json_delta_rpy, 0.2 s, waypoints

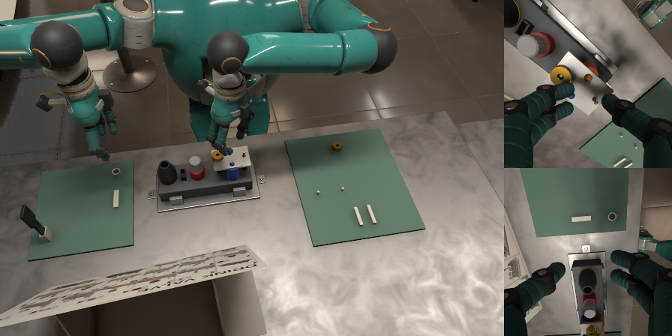R 446 -292 204, -1 1 -100, -100 1 1, 48, tips 0 -33 146, 12 32 146, -12 32 147. L 442 -34 154, 0 0 -100, -64 77 0, 29, tips 0 23 145, 12 -22 146, -12 -23 146. Base. Camera 979 -81 821, -56 9 -82, 16 99 1

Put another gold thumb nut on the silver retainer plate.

{"right": {"position": {"x": 0.2, "y": 0.2, "z": 1.9}, "rotation": {"roll": 0.0, "pitch": -0.2, "yaw": 0.0}, "thumb": {"thumb_x": 0.0, "thumb_y": -0.2, "thumb_z": 0.0}, "index": {"index_x": 0.0, "index_y": -0.6, "index_z": -0.1}, "middle": {"middle_x": 0.0, "middle_y": -0.2, "middle_z": 0.0}}, "left": {"position": {"x": -3.2, "y": 15.7, "z": 2.0}, "rotation": {"roll": 0.0, "pitch": 0.0, "yaw": 9.0}, "thumb": {"thumb_x": 0.0, "thumb_y": 0.1, "thumb_z": 0.0}, "index": {"index_x": 0.0, "index_y": -0.8, "index_z": 0.0}, "middle": {"middle_x": 0.0, "middle_y": -0.3, "middle_z": 0.0}}, "base": {"forward": -0.2, "left": 0.1, "turn_left": 0.0}}
